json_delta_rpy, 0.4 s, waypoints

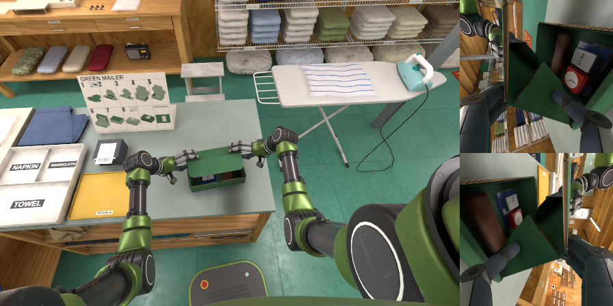R 588 -134 154, 27 90 -35, -2 37 93, 52, tips 0 -35 145, 12 36 146, -12 34 146. L 588 47 154, 29 -90 -34, 1 36 -93, 53, tips 0 35 146, 12 -36 147, -12 -35 146. Base. Camera 102 -14 948, 52 -11 -85, -20 -98 0

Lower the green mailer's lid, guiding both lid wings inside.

{"right": {"position": {"x": -17.1, "y": -21.1, "z": -24.1}, "rotation": {"roll": -1.8, "pitch": -10.8, "yaw": 8.5}, "grip": 0.39, "thumb": {"thumb_x": 0.0, "thumb_y": 1.0, "thumb_z": 0.0}, "index": {"index_x": 0.0, "index_y": -4.6, "index_z": -0.8}, "middle": {"middle_x": 0.0, "middle_y": 0.2, "middle_z": -0.1}}, "left": {"position": {"x": -17.3, "y": 21.0, "z": -24.3}, "rotation": {"roll": 2.0, "pitch": -10.9, "yaw": -8.2}, "grip": 0.41, "thumb": {"thumb_x": 0.0, "thumb_y": 0.5, "thumb_z": -0.3}, "index": {"index_x": 0.0, "index_y": 4.0, "index_z": 0.0}, "middle": {"middle_x": 0.0, "middle_y": 0.3, "middle_z": 0.0}}, "base": {"forward": -0.1, "left": 0.1, "turn_left": 0.0}}
